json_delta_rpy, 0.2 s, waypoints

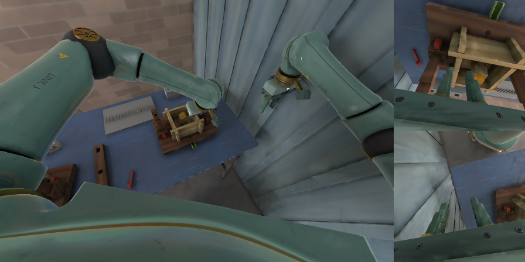R 522 -201 232, 0 0 -100, -57 82 0, 45. L 507 77 156, 36 24 -90, -54 84 1, 25. Base. Camera 118 12 613, 54 9 -84, 17 -99 0

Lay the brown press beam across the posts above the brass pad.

{"right": {"position": {"x": 0.0, "y": 0.3, "z": 0.0}, "rotation": {"roll": 0.0, "pitch": 0.0, "yaw": -0.1}}, "left": {"position": {"x": -33.5, "y": 48.0, "z": 2.1}, "rotation": {"roll": -3.1, "pitch": 5.6, "yaw": -1.1}}}
